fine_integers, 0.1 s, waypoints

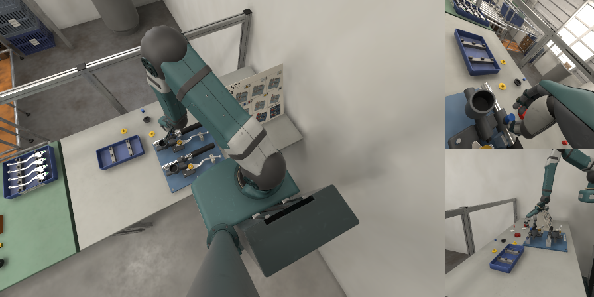R 495 216 119, 0 0 -100, 91 42 0, 24, tips 15 27 125, 24 66 126, 6 67 125. Base. Head -25 68. Camera -9 149 934, 34 -16 -93, -42 -91 0
49464,21624,11886,-16959,-26417,43,2413,1478,2725,12461,2378,6610,12560,593,6666,12543,0,0,0,-4375,11882

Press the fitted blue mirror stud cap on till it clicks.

49483,21631,12092,-16976,-26407,94,2132,1479,3073,12462,2379,6306,12560,593,6408,12541,12,0,-2,-4341,11828
